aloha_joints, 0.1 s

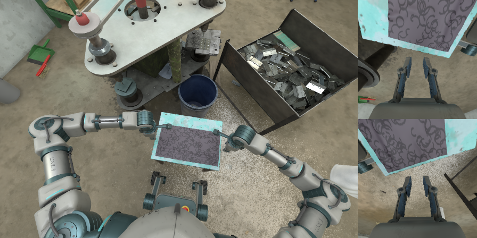R joints 77 52 -72 119 68 -92 -11, 463 -216 568, -2 -1 -100, 96 -27 -2, 29. L joints 99 49 -98 120 74 -79 -5, 460 183 569, -1 0 -100, -98 -21 1, 29. Torso joints 98. Base. Head 10 69. Camera 279 9 1351, 35 6 -93, 17 -98 0
[1.728, 0.851, -1.715, 2.087, 1.286, -1.377, -0.086, 0.30, 1.350, 0.907, -1.256, 2.075, 1.184, -1.605, -0.188, 0.30, 0.098, 0.000, 0.000, 0.000, 0.175, 1.200]

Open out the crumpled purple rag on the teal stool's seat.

[1.728, 0.844, -1.686, 2.046, 1.300, -1.390, 0.032, 0.30, 1.360, 0.884, -1.232, 2.026, 1.195, -1.628, -0.082, 0.30, 0.098, 0.000, 0.000, 0.000, 0.175, 1.200]
